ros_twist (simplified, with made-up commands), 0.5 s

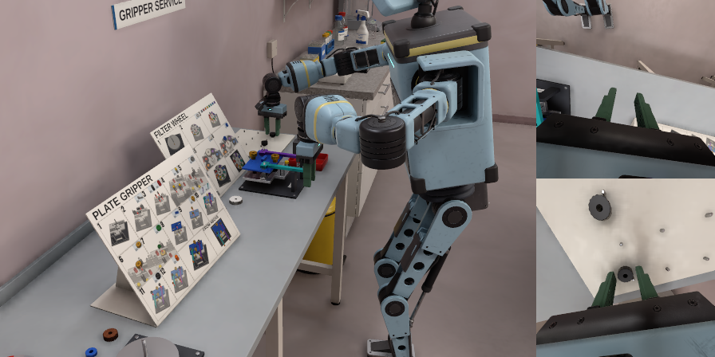R 518 -449 31, 0 0 -100, 94 -33 0, 35. L 352 272 173, 0 0 -100, 25 97 0, 33. Base. Camera 336 1596 828, 9 -89 -44, -100 -9 -1

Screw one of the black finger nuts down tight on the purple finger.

right_twist: {linear: {x: 0.000, y: 0.001, z: -0.011}, angular: {x: 0.00, y: 0.00, z: 0.00}}
right_gripper: {position: 0.002}
left_twist: {linear: {x: 0.000, y: 0.000, z: 0.000}, angular: {x: 0.00, y: 0.00, z: 0.00}}
left_gripper: {position: 0.033}
cmd_vel: {linear: {x: 0.000, y: 0.000}, angular: {z: 0.000}}
